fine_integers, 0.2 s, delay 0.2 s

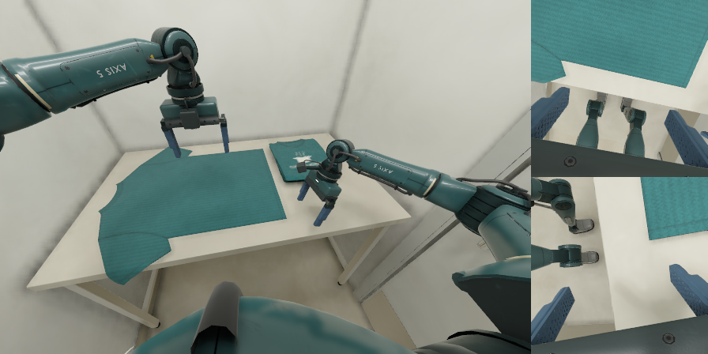R 446 -224 94, -15 34 -93, 99 7 -13, 110. L 524 69 305, 0 0 -100, 0 -100 0, 110. Base. Head -11 41. Camera 112 -16 549, 74 -14 -65, -19 -98 0
44618,-22448,9377,-19236,-20167,-2059,11000,52408,6857,30541,-31412,0,-8,11000,0,0,0,-1916,7133

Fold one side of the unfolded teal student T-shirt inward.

48198,-17198,9110,-20570,-21073,-891,11000,52389,6839,30567,-31419,1,-1,11000,-2,-2,0,-1916,7133
